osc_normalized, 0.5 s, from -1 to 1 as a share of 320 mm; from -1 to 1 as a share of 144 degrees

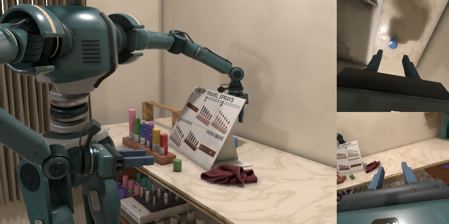R 372 -185 209, 64 77 -8, 77 -64 1, 45. L 341 673 125, 2 -1 -100, 57 82 1, 52. Base. Camera 815 -944 497, -44 88 -20, 89 45 0

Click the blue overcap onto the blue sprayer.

[0.000, 0.000, 0.000, 0.000, 0.000, 0.000, 0.17, 0.000, 0.001, -0.148, 0.000, 0.000, 0.000, 0.06, 0.000, 0.000, 0.000]
